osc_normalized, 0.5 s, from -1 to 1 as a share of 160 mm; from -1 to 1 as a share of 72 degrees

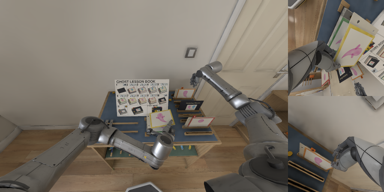R 730 -585 977, -1 0 -100, 98 -18 -1, 18, tips 16 34 134, 25 68 136, 6 68 136, -11 69 132. L 446 -264 917, 75 -66 3, 3 7 100, 0, tips 17 -42 135, 25 -60 135, 7 -57 136, -11 -46 60. Base. Head -12 41. Camera 138 -21 1464, 73 -15 -67, -20 -98 0

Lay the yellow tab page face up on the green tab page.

[0.000, 0.000, 0.000, 0.000, 0.000, 0.000, 0.66, 0.000, 0.000, 0.000, 0.000, 0.000, 0.000, 0.000, 0.000, 0.000, 0.000, 0.000, 0.000, 0.009, 0.012, -0.080, -0.015, -0.001, -0.013, 1.00, -0.006, 0.000, 0.000, 0.000, 0.000, 0.000, 0.000, -0.008, 0.007, 0.000, 0.000, 0.000, 0.000, 0.000, 0.000, 0.000, 0.000]
